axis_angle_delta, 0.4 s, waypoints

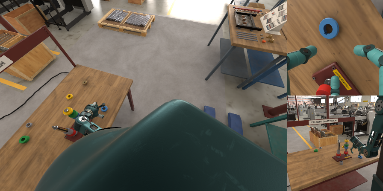R 525 -37 87, 26 -15 -95, -61 74 -29, 76, tips 0 -46 152, 41 23 153, -40 23 153. Base. Camera 71 -51 852, 31 -38 -87, -78 -63 0

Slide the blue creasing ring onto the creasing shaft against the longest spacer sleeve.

position: 2.9 -7.4 -3.9; rotation: -0.74 0.00 -0.67 12.6; gripper: 7.5; thumb: 0.0 0.0 0.0; index: -0.1 0.0 0.0; middle: 0.0 0.0 0.0
base: 0.0 0.0 0.0
